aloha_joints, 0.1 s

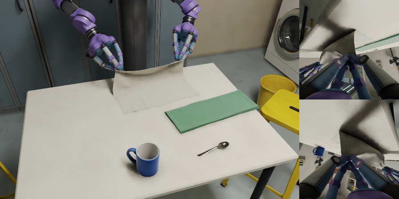R joints -51 19 141 43 -48 -71, 347 -182 115, 66 39 -64, -15 90 40, 0, tips 0 -7 180, 10 1 184, -1 8 180, -14 4 179. L joints -51 3 140 55 -57 -86, 338 134 116, 63 -48 -61, 19 85 -49, 2, tips 0 11 181, 9 1 183, 2 -10 183, -10 -3 184. Camera 1371 -391 769, -73 26 -63, 33 94 1
[-0.882, 0.059, 2.444, 0.952, -1.001, -1.506, 0.01, 0.000, 0.011, 0.181, 0.009, 0.001, 0.183, 0.002, -0.010, 0.183, -0.010, -0.003, 0.184, -0.892, 0.340, 2.461, 0.751, -0.831, -1.234, 0.00, 0.000, -0.007, 0.180, 0.010, 0.001, 0.184, -0.001, 0.008, 0.180, -0.014, 0.004, 0.179]

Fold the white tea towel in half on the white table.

[-0.771, 0.013, 2.434, 0.912, -1.167, -1.362, 0.00, 0.000, -0.008, 0.170, -0.020, 0.000, 0.165, 0.000, 0.020, 0.165, 0.020, 0.000, 0.166, -0.752, 0.250, 2.447, 0.785, -1.076, -1.144, 0.00, 0.000, 0.011, 0.169, -0.024, 0.000, 0.164, 0.000, -0.017, 0.163, 0.011, 0.000, 0.164]
